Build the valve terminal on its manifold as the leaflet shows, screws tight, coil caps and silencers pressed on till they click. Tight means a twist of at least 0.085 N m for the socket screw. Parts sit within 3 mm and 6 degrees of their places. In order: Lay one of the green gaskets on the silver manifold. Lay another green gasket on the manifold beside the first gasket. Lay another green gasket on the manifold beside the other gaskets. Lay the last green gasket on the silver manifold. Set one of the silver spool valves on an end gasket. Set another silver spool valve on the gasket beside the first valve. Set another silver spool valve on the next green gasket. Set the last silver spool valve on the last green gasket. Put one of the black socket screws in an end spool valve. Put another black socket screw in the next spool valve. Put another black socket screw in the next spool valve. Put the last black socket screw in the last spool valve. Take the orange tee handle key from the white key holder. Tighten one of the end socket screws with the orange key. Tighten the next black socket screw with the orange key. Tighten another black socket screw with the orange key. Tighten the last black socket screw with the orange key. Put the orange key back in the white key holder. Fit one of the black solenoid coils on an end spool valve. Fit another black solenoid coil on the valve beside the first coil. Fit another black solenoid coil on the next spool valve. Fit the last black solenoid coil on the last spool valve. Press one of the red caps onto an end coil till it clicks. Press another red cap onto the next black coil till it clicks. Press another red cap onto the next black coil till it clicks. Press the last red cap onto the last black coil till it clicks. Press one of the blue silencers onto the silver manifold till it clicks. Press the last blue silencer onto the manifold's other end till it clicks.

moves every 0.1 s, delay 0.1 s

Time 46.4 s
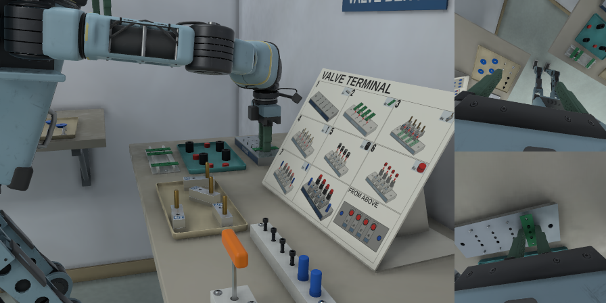C517 R527595556500600500525500403021e493523489 L406507621500600500550500413110e332460644

hold
hold
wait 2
R490488497
R478478492500500500504
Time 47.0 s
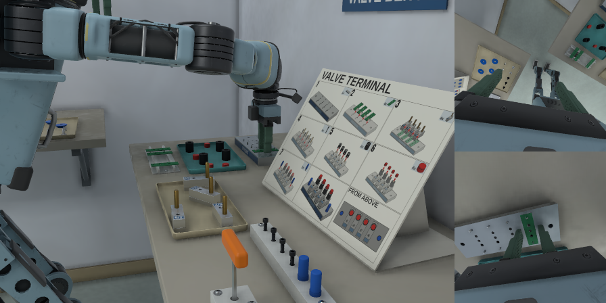C517 R527595556500600500525500403032e493523489 L406507621500600500550500413110e332460644

R463480487e506483470
R451491482e505487468
R444497480
R443499479
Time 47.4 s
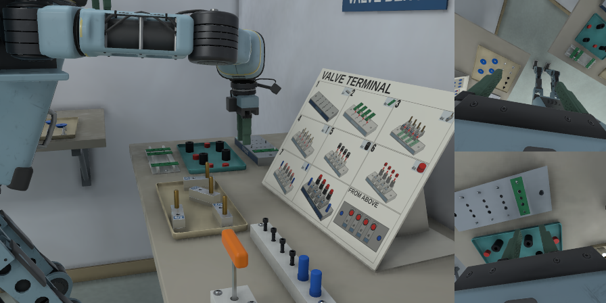C517 R510588550501600500525500403036e495517478 L406507621500600500550500413110e332460644

R444498480
R445497481500500501503
R444497481
R443499481e500497492
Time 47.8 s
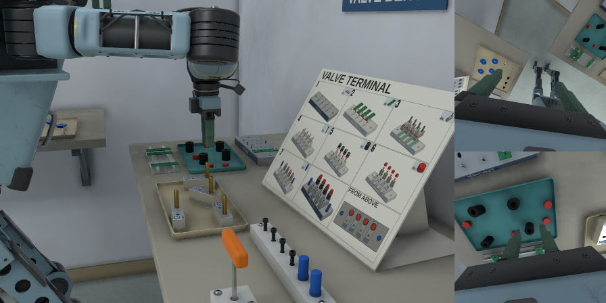C517 R486587542501600501525500403039e495516467 L406507621500600500550500413110e332460644

R447501482499500501497e500499498
R453502485
R466506489
R480511493
